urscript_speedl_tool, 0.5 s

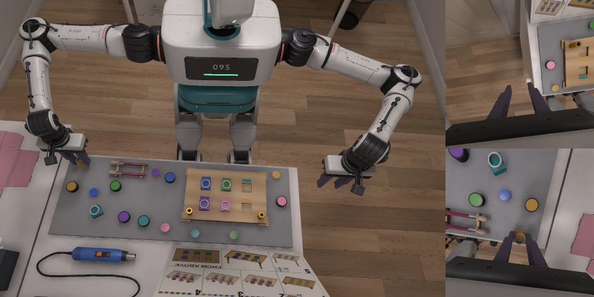R -452 946 397, 0 100 0, -100 0 2, 33. L 380 858 297, 0 100 0, -100 0 5, 45. Base. Camera 989, 4 90 43, 100 -5 0

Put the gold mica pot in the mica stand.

speedl(in_tool([0.047, -0.187, -0.089, 0.02, 0.02, 0.00]), a=5) # right
rq_move(208) # right
speedl(in_tool([0.000, 0.000, 0.000, 0.00, 0.00, 0.00]), a=5) # left
rq_move(167) # left
set_base([0.000, 0.000, 0.000])
